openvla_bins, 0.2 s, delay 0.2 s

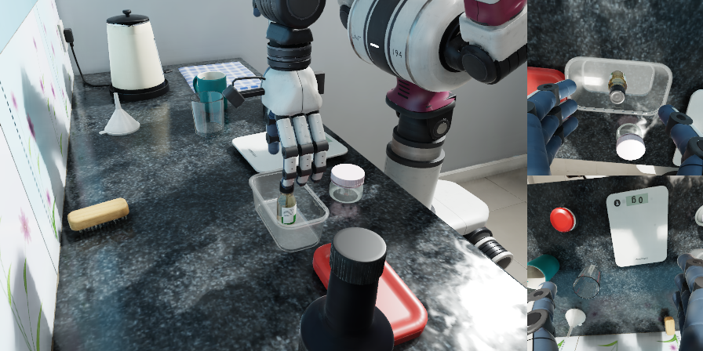R 13 -328 823, 1 85 52, 35 49 -80, 126, tips 0 -75 145, 23 74 147, 0 74 147, -23 74 147. L 37 -24 624, 2 87 50, -35 -46 81, 90, tips 0 58 146, 23 -50 147, 0 -50 147, -23 -50 147. Camera 1330, -1 -85 -52

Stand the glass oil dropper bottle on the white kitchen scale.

128 128 128 128 128 128 255 128 128 128 128 128 128 128 128 128 128 128 128 128 134 131 127 129 127 121 128 124 129 128 133 128 128 134 128 128 134 128
